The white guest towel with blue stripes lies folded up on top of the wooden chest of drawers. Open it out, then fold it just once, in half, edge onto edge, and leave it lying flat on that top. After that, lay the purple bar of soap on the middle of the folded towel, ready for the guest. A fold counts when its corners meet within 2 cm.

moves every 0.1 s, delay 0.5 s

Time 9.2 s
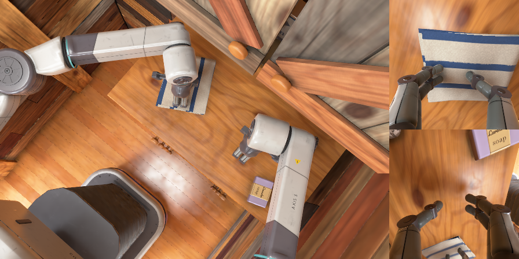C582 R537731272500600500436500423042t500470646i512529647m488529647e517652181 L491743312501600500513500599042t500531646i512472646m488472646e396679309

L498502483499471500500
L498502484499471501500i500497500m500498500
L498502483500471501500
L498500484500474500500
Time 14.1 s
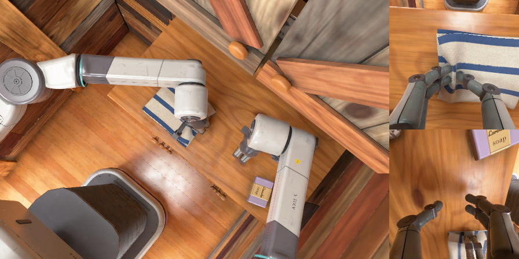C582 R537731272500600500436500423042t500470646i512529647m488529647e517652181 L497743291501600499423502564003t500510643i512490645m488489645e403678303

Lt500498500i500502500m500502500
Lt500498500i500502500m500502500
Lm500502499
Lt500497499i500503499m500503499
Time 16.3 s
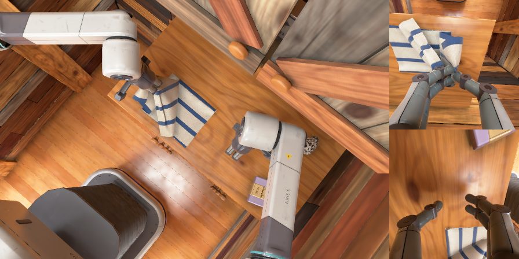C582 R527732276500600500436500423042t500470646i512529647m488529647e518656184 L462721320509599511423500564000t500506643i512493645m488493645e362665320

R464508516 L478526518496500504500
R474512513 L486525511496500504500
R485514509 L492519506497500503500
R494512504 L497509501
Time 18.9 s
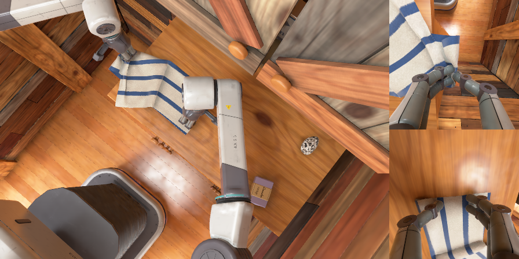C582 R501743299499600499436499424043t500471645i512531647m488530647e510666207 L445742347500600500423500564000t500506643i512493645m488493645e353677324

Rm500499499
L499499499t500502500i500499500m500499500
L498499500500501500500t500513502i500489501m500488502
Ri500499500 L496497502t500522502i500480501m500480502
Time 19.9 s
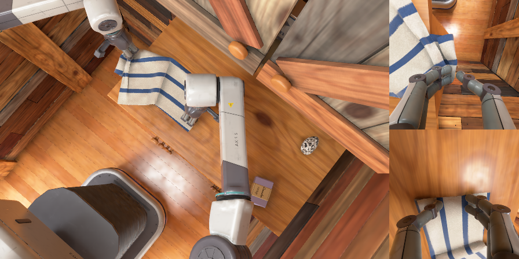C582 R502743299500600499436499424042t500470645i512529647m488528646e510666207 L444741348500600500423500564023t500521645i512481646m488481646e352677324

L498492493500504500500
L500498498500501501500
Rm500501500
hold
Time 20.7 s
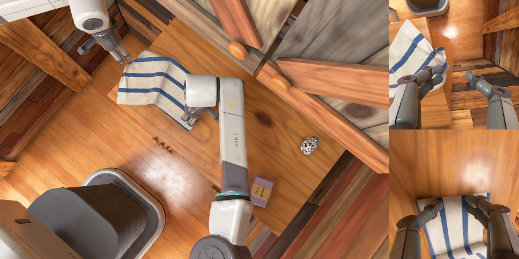C582 R502743299500600499436499424042t500470645i512529647m488529647e510666207 L441730343500600500437500578042t500530645i512471646m488471646e348673324

hold
hold
hold
Rt500501500
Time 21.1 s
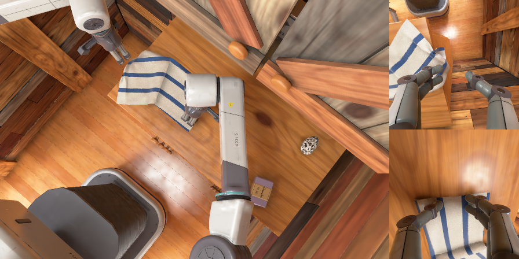C582 R502743299500600500436499424042t500470645i512529647m488529647e510666207 L441730343500600500437500578042t500530645i512471646m488471646e348673324

hold
hold
R508500493 L508499485500506500500
R516500487 L516499472500511500500e515498499
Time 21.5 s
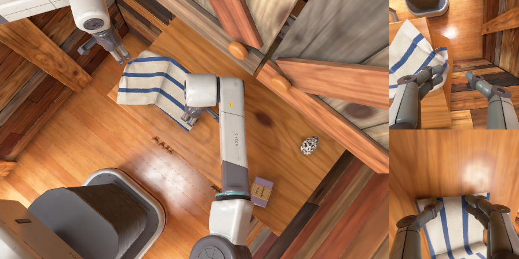C582 R502743299500600500436499424042t500470645i512529647m488529647e510666207 L441730343500600500437500578042t500530645i512471646m488471646e348673324

R523500481t500499500 L519499467500513500500e517495498
R527500477 L519499467500513500500e518497498
R529500475 L518500468500513500500
R529500476i500501500m500501500 L519500468500514499500
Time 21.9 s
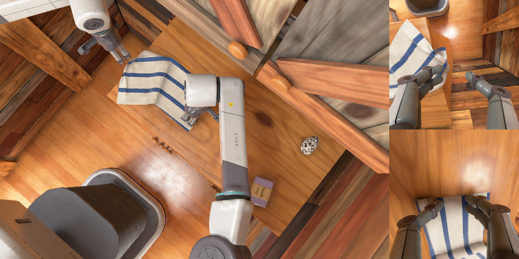C582 R503743299500600499436499423041t500471645i512529647m488529647e511666206 L442730341500600500440500580042t500530645i512471646m488471646e349673324

R526500479 L519502468500514499500
R520499483 L518503469500513500500
R511494490 L518504469500513500500
R501489495 L518504469500513500500
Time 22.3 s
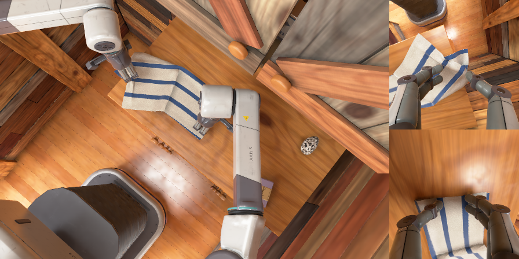C582 R513743290500600500436500424042t500470645i512528646m488529647e516665198 L450731327500600500457500590042t500530645i512471646m488471646e355671323

R489487493 L518504469499514500500
R479488487500500500500m500499500e499490494 L518504469499514500500
R474491482e500490491 L518504469500513499500
R473493481499500501500e501493490 L517503471500512499500
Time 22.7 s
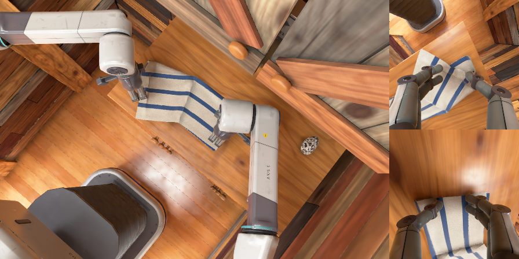C582 R522742283500600500436500424042t500470645i512529646m488529647e519665191 L458733314500600500476500597042t500530645i512471646m488471646e364672322

R482497487499500501500e501498495 L510503482500508500500
L503500494
L499499500
R498499500
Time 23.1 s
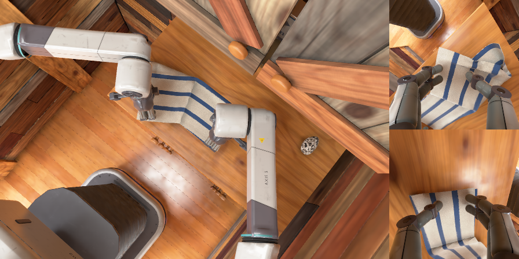C582 R515738279500600500436500423042t500470645i512529646m488529647e520661186 L467735300500600499497501600042t500530645i512471646m488471646e374672319

hold
hold
R498498500
R497498501 L498499500
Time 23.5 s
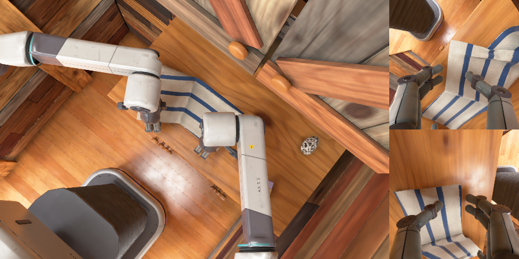C582 R511737276499600499436499423042t500470645i512529646m488529647e520660184 L470736296500600499504501600042t500530645i512471646m488471646e378673318

R496499502 L497499500
hold
hold
hold
R506506499 L484511509500506500500
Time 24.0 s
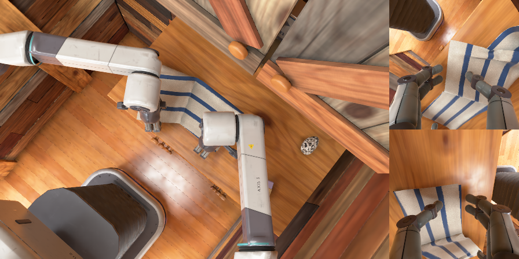C582 R510737276499600499436499423042t500470645i512529646m488529647e520660184 L470736296500600499504501600042t500530645i512471646m488471646e378673318

R512512499 L471522516501511500500
R508512500 L478519512500508500500
R502507500 L492509504e496503502
L499503500
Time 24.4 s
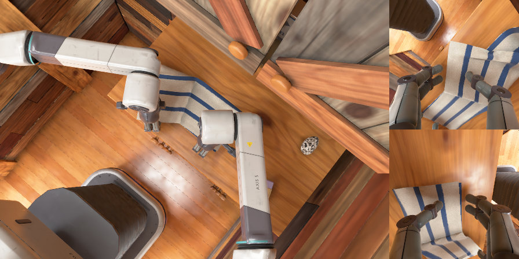C582 R510737277499600499436498423042t500470645i512529646m488529647e520660185 L469736296500600499503501600042t500530645i512471646m488471646e377673318

R500500498
hold
Lm500500501
Li500500501
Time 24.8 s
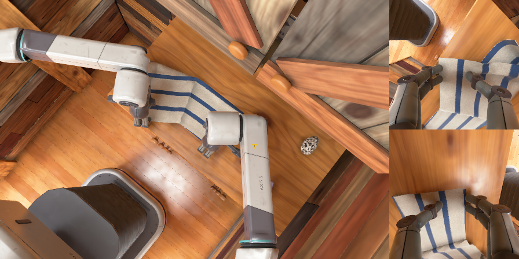C582 R513742277499600499436498423042t500470645i512529646m488529647e521663185 L461743301500600499514501599042t500530645i512471646m488471646e370676321

hold
hold
R500499500
Rt500501500
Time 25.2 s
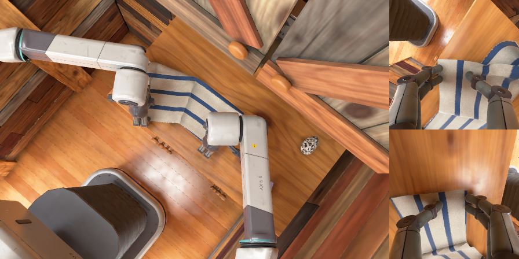C582 R513743277499600499436499423042t500470645i512529646m488529647e521663185 L461743301500600499514501599042t500530645i512471646m488471646e370676321

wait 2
Rt500505500i500496500m500495500 Lt500495500i500506500m500506500
L499501499t500489500i500511500m500511500
Rt500505500i500495500m500495500 Lt500496500i500501500m500501500
R499499499t500504500i500496500m500496500 Lt500496499i500504499m500503499
Rt500502500i500499500m500499500 Lt500493498i500506499m500506499
Rt500505499i500497499m500496499 Lt500491498i500508499m500508499
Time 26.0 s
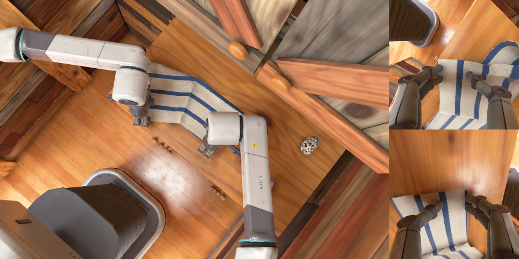C582 R514743277499600499436499423041t500470645i512529646m488529647e521663185 L461743301500600499514501599041t500530645i512472647m488471647e370676321

Rt500508498i500494499m500494499 Lm500507499
Rt500508497m500493498 Lt500495499i500505499m500505499
R499499499t500507498i500494499m500494499 Lt500496499i500504499m500504499
Rt500503500i500497500 Li500504499m500504499
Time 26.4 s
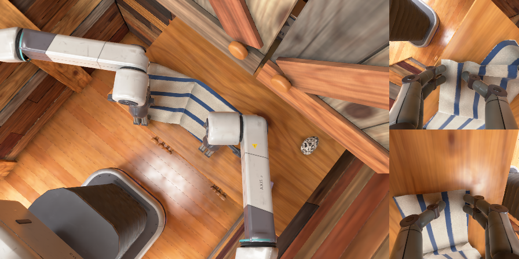C582 R514743277499600499436499423030t500476645i512524646m488523647e521663185 L461743301500600499514501599028t500523645i512478646m488477646e370676321

Rt500500501i500499500m500499500 Lt500497500i500503500m500503500
Rm500501501
Rt500498501i500501501
Rt500498501 Lt500501501i500500501m500500501
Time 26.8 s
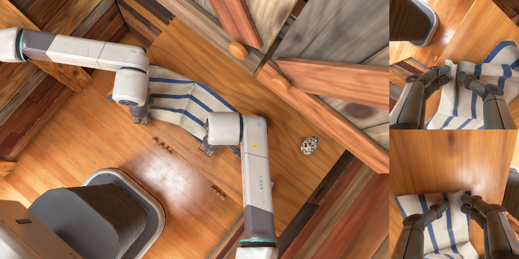C582 R514743277499600499436499423018t500483643i512519645m488517645e521663185 L461743301500600499514501599012t500514643i512486645m488485645e370676321

Lt500502501i500499501m500499501
Lt500503501
Rt500499501 Lt500502501
Lt500502501i500498501m500498501
Lt500502501
Lt500501501m500499501
Rt500504499i500497499m500497500 Lt500498499i500501500m500502500
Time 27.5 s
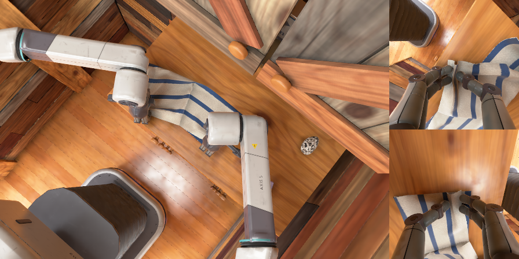C582 R514743277499600499436499423017t500483645i512518646m488516646e521663185 L461743301500600499514501599008t500513644i512488645m488488645e370676321

Rt500507497i500494498m500494498 Lt500494498i500504499m500505499
Rt500509497i500492498m500492498 Lt500492497i500506498m500506498
Rt500508497
Ri500495499m500496499 Lt500495499i500504499m500504499
Rt500504499i500496499m500497499
Rm500497500 Li500503500
Rt500502500 Lt500496498i500504499m500503499
Rt500502500i500498500m500497500 Lm500504499
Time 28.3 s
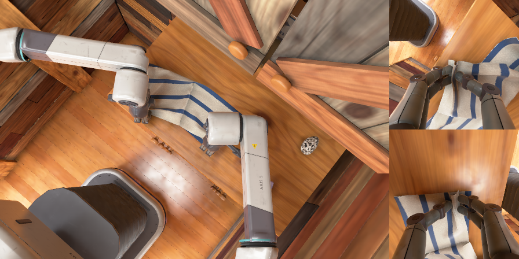C582 R514743277499600499436498423004t500490643i512512645m488511644e521663185 L461743301500600499514501599000t500507642i512492644m488492644e370676321

Rt500503500i500497500 Lt500496498
R499496499m500497499 L499495499
R499492500t500503499i500497499m500496499 L499491500500501500500
R500486500t500504499i500496499m500495499 L499485503501506500500i500504499
R501482501501500499500 L498481506501511500500
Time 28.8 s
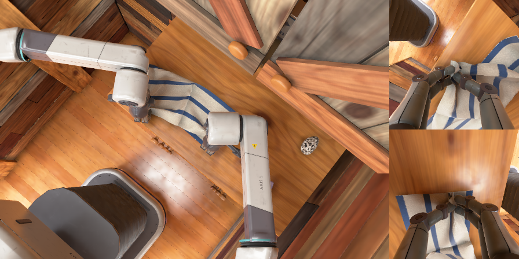C582 R514743277499600499436498423000t500494642i512508644m488507644e521663185 L461743301500600499514501599000t500506642i512494644m488494644e370676321

R500486501 L498485505500509500500
R499493500501500499500t500505498i500495498m500495498 Lm500504499
Rm500494498
hold
Lt500495498
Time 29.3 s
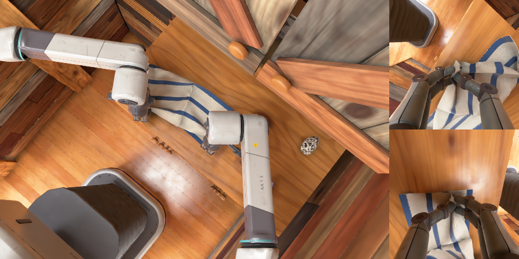C582 R514739277499600499436499423000t500495643i512508645m488507645e520661184 L461739302500600500520500598000t500506643i512494645m488494645e369674321

L499498499
Rt500506498
hold
hold
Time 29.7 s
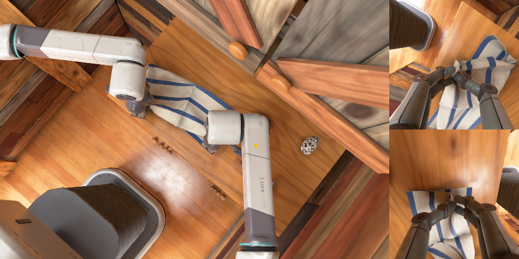C582 R514737277500600500436500423000t500495643i512507645m488507646e520661184 L461737303500600500526500597000t500506643i512494645m488494645e369674321

Ri500494498 Lm500504498
hold
Rt500506497m500493497
hold
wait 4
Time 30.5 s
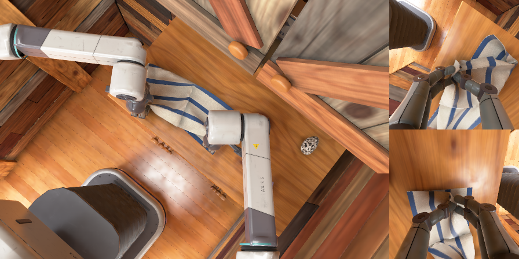C582 R514737277500600500436500423000t500495644i512507645m488507646e520661184 L461737303500600500526500597000t500506643i512494645m488494645e369674321

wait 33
R498488500502500498500 L494489513502507498500
R497476500504500496500e496487495 L489480526504514497500
R496470500505500496500 L485475530505516497500i500504498
R495470499505500496500 L486475528506515497500
R496468499506500495500 L489472524506513496500
R497465499506500495500 L492470519507512496500
R497462498507500494500 L495465515508510496500
R496461497507500494500 L497463510508508496500
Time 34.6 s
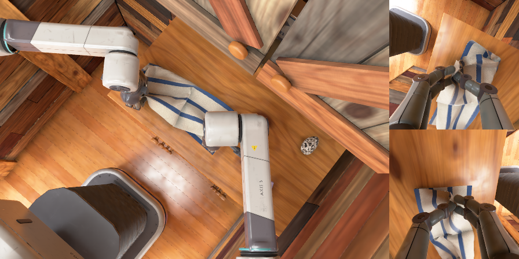C582 R513729278504600505436507424000t500495644i512507645m488507646e519656181 L458730312503600504541495591000t500506643i512494645m488494645e362671322

R497460496507500494500e493484488 L497461507509507495500e491484496
R497462496506500495500e493485490 L497463505508505495500e492485495
R497463497506500495500e494488492 L498465503507503495500
R497468498505500496500e495491494 L499469501506502496500
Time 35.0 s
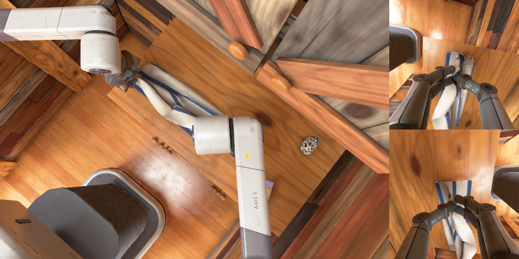C582 R512715278512598514437519425000t500495644i512507645m488507646e518650176 L455718321511599513556483581000t500506643i512494645m488494645e354668322

R498481498 L499481500504501497500
hold
hold
L500499499
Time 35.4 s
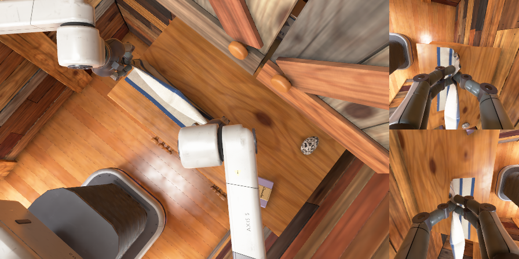C582 R511698277520595524439532427000t500495644i512507645m488507646e515644169 L454702324520595523560470574000t500506643i512494645m488494645e350661320

hold
hold
R499498498
R499498498 L499498498
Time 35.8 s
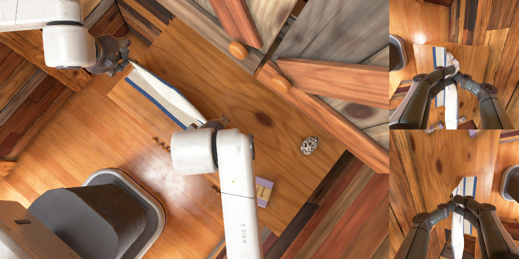C582 R511693277522594526439534428000t500495644i512507645m488507646e514642168 L454697325523594526560465572000t500506643i512494645m488494645e349660320

R499498499
hold
hold
hold
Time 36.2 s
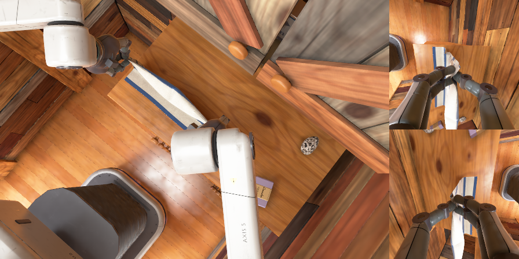C582 R511693276522594526439534428000t500495644i512507645m488507646e514642168 L454697324522594526560465572000t500506643i512494645m488494645e349660320

L499499499
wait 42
R508509509502500498500 L508508509502500499500
R517520520504500496500 L516518519504500497500
R521525525505500496500 L519523523504500496500
R520524525505500496500 L519523523504500496500
R519524524504500497500 L518522522504500497500
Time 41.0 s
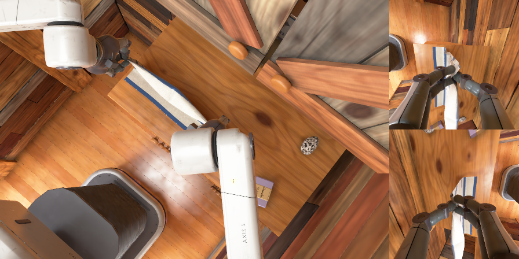C582 R511693276522594526439534428000t500495644i512507645m488507646e514642168 L454697324522594526560466572000t500506643i512494645m488494645e349660320

R519524523503500498500e501511521 L517522521503500498500
R518524522 L517522520502500498500
R519525522501500499500 L517523521
R519526523501500499500 L518524522501500499500
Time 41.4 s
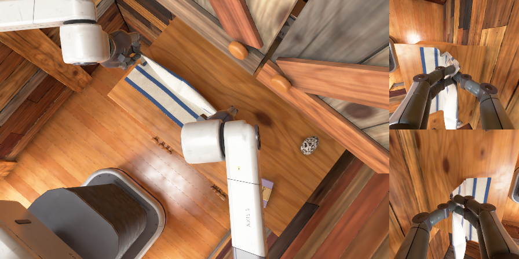C582 R520704287527591532441541430000t500495644i512507645m488507646e516646174 L462707334527591531559459570000t500506643i512494645m488494645e353664321

R519526523 L518524522
R519526523 L518524521
R519526523 L517524521
R519524523 L517523521500500500500
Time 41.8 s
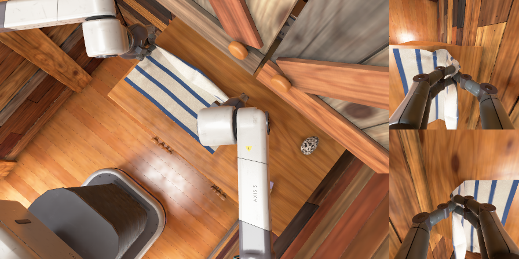C582 R528715297528590534442544431000t500495644i512507645m488507646e516652184 L470717344529590534558456569000t500506643i512494645m488494645e359669322

R519525523500500500500 L517523521
R518524522500500501500 L517521520499500501500
R516520520499500501500 L516518519
R515515517 L514514517500500500500
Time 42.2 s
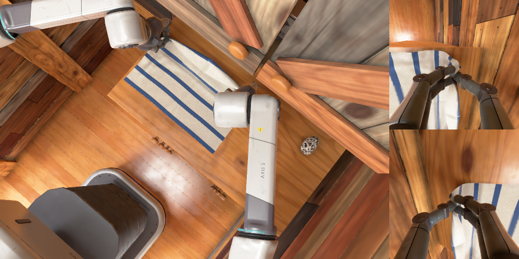C582 R537727308529590534442544431000t500495644i512507645m488507646e516660194 L479728354529590534557456569000t500506643i512494645m488494645e368675321

R512511515 L511511514
R506505508 L506504507
L502500501
R499497498
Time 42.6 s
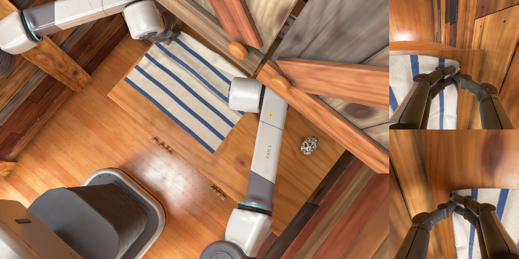C582 R546738318527591532442542431000t500495644i512507645m488507646e513672206 L487738363527591532558458570000t500506643i512494645m488494645e379681319

hold
hold
hold
hold
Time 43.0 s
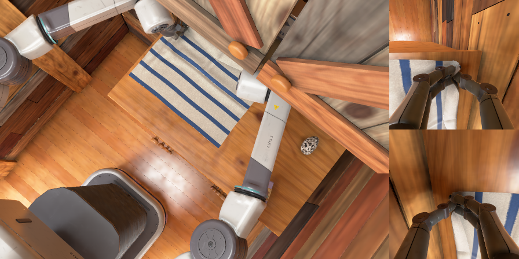C582 R549742322527591532442542431000t500495644i512507645m488507646e510677212 L490742367527591532558458569000t500506643i512494645m488494645e385684317

hold
hold
hold
R499498499 L499497499i500504499
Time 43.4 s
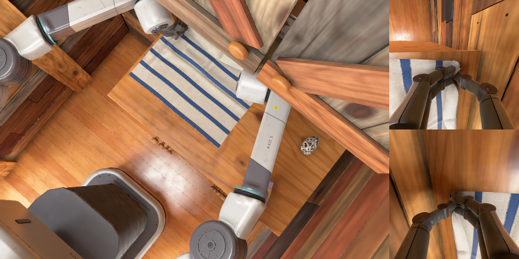C582 R550741322527591532442542431000t500495644i512507645m488507646e510677212 L490742367527591533558457569000t500506643i512494645m488494645e385684316

R500496500t500500499i500500499m500499499 L500496501t500501500i500498500m500498500
R501493501t500487502i500511501m500512501 L501492502t500513502i500487502m500487502
R502489501t500477502i500520501m500521501 L501489501t500522503i500478502m500478502
R500485499499500501500t500477502i500520501m500521501 L500485499499500500500t500521502i500479501m500479501
R496482495498500502500 L497483496498500502500i500486500
R483484485496500503500t500494500 L489483482495500504500t500506500m500494500
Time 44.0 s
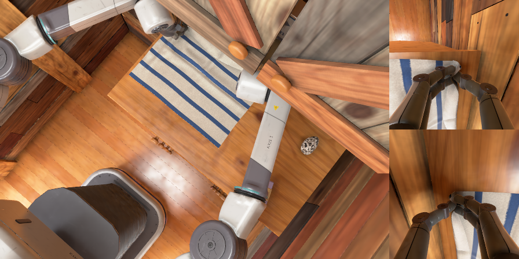C582 R550741323527591532442542431000t500495644i512507645m488507646e509678212 L490741367527590533558457569000t500506643i512494645m488494645e385684316

R470486473494500505500 L482486468492500506500
R464490466492500507500e509481482 L478489461491500508500
R463494466491500508500 L477495459491500508500e492493503
R463500468490500508500 L477500460490500508500
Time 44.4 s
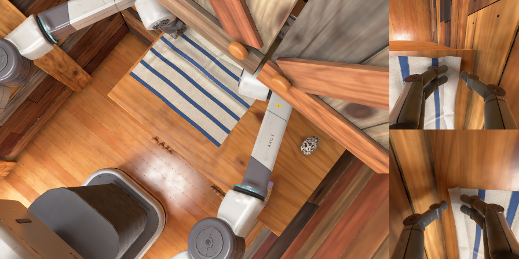C582 R550737323526591531441541430034t500473646i512525646m488525647e508676213 L491737368527591532558459570034t500526645i512475647m488475647e387682315

R462503469489500508500 L477504461490500508500
R463508469489500509500 L478508461490500508500
R465510469490500508500 L477510463490500508500
R467514469491500507500 L477515465491500507500
